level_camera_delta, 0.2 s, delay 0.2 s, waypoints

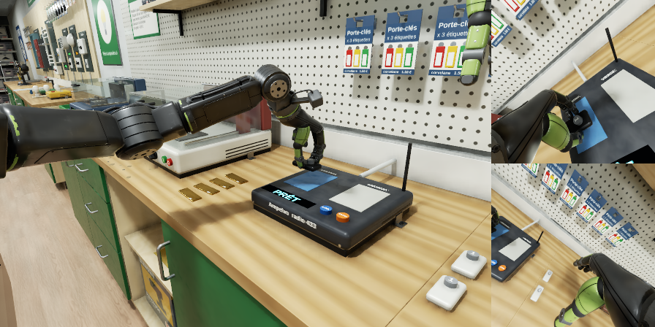R 273 31 365, 0 100 0, 77 0 63, 96, tips 15 -12 123, 21 106 124, 4 106 125, -13 107 122, -28 104 102. L 142 260 720, 0 100 0, -77 0 -63, 31, tips 15 -23 124, 24 -69 125, 7 -69 125, -10 -43 56, -22 -42 50. Camera 1255, -1 34 94, 100 4 0

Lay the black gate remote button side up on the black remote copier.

R499500500500500500500 L509522510501500500486t501484496i499509498m500509497r500500500l500500500
